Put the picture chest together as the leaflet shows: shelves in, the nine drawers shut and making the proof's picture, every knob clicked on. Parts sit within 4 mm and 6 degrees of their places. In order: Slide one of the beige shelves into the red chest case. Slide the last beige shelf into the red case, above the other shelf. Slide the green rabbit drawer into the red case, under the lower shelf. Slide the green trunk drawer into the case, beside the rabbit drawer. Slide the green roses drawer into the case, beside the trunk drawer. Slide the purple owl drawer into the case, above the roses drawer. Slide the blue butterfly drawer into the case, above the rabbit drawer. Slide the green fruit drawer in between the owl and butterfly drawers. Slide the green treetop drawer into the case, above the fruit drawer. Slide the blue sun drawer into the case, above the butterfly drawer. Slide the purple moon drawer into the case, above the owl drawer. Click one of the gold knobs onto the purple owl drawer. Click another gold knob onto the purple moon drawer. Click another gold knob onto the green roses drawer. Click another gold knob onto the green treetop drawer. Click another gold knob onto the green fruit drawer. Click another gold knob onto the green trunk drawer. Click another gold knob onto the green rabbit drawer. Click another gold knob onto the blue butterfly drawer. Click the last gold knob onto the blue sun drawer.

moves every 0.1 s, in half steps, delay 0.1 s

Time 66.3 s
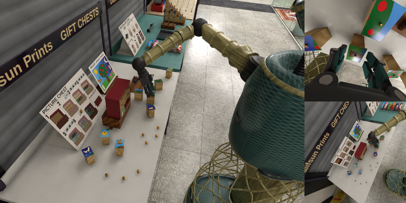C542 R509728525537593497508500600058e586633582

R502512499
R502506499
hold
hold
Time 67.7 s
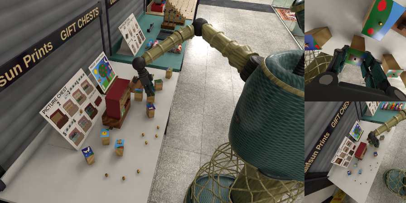C542 R509726525537593497508500600045e587632582

R564442444507498503500e535496513
R564456429507498503500
R556470418507498503500
R548474409509496503500
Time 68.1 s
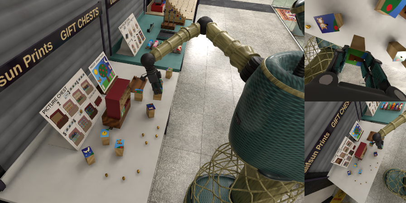C542 R522714514533594503507495600045e594631585

R539482403509496503500
R531486398511496505500e433480470
R526490397511496505500
R520496396513496506500
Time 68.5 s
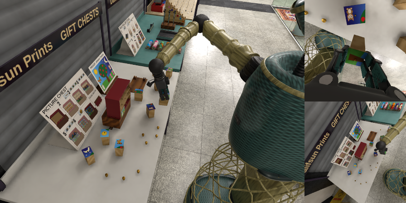C542 R531709493529595511504487599045e584626580

R513500396514494507500e392474430
R508500392514492507500
R502502394516492506500e380476404
R497502397517492508500
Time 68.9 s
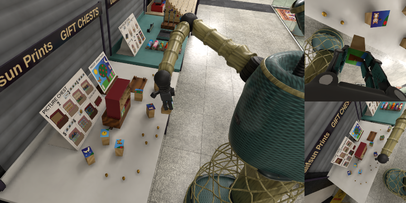C542 R534709470524594523500476597045e560620565

R493506402519490507500e389498386
R491508406520488508500
R485510412523488509500e405496366
R480512415525484510500
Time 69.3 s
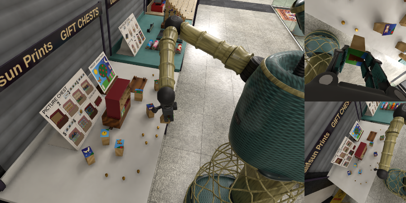C542 R533710448516591539495461592045e535617539

R477514422527482508500
R472514435528480510500e440496365
R468516452528478510500e455482369
R469518468527476508500e471448366
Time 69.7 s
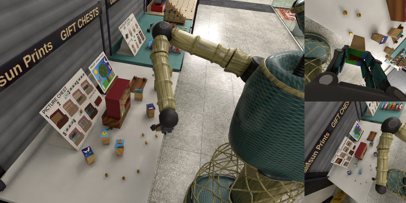C542 R528713433506583556488445583045e518616507

R468516480525474510500e487426365
R467514493525474510500e500420369
R468512509524474511500e508426377
R468512524524472511500e509452408
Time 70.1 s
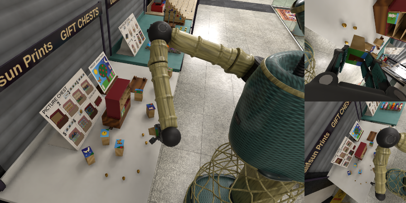C542 R521717427488569572479428566045e514602477

R468512535521472510500
R469512544521472510500
R469510554520472513500
R470512560520472516500e502492463
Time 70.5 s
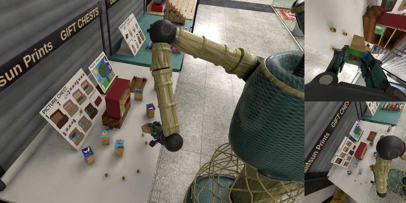C542 R513720434465551578473414544045e515596462

R473512568520470516500e509480437
R474510577520470516500e508486440
R476508583519472518500
R476508590516474521500
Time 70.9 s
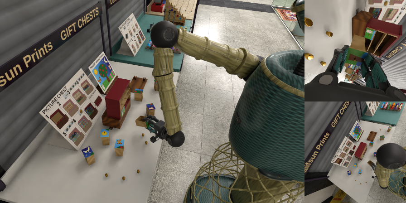C542 R507722447445536576475407526045e517594450

R473508597516476521500
R471506594517476522500
R471504579516478521500
R472504559512484518500
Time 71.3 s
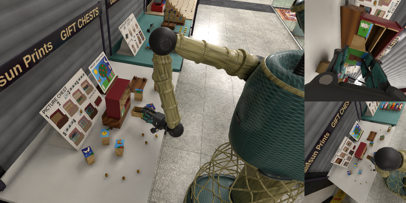C542 R499724469425513565489401508045e515600448

R472504538507490514500
R475504521505494508500
R483500511
R493500504501500502500
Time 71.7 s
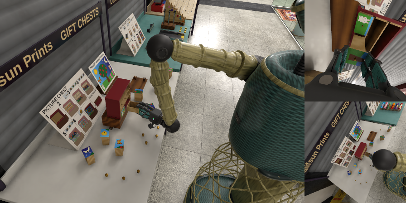C542 R493724478419501558499400500045e513607448

hold
hold
hold
hold
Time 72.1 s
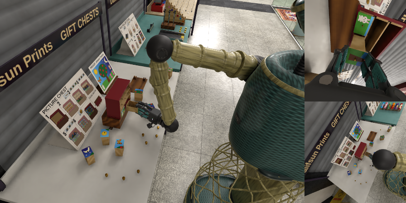C542 R492725479419500558500400500045e513607448

hold
R503500501
hold
R500500500
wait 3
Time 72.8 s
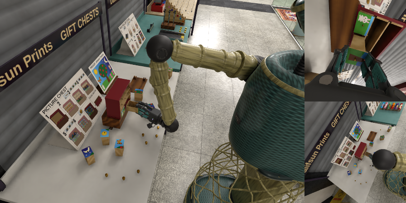C542 R492725479419500558500400500045e513607448

R496500501498500501500
R491500501
R491498501
R491498501499498498500
R489498502e502494496
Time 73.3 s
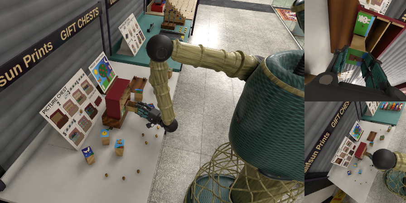C542 R490725479419500558500400500045e513607449

R489500502
R489500502
R489498502
R489498502
